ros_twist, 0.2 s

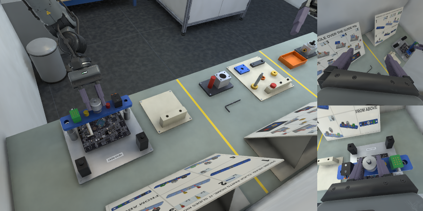R 176 -458 1003, 76 -13 -64, -17 -99 0, 37. L 495 108 1239, 32 -68 -66, -84 -53 15, 94. Base. Camera 618 -595 1563, -45 43 -79, 62 78 7

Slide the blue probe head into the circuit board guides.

right_twist: {linear: {x: -0.002, y: -0.003, z: -0.019}, angular: {x: 0.00, y: 0.00, z: 0.00}}
right_gripper: {position: 0.000}
left_twist: {linear: {x: 0.000, y: 0.000, z: 0.000}, angular: {x: 0.00, y: 0.00, z: 0.00}}
left_gripper: {position: 0.094}
cmd_vel: {linear: {x: 0.000, y: 0.000}, angular: {z: 0.00}}
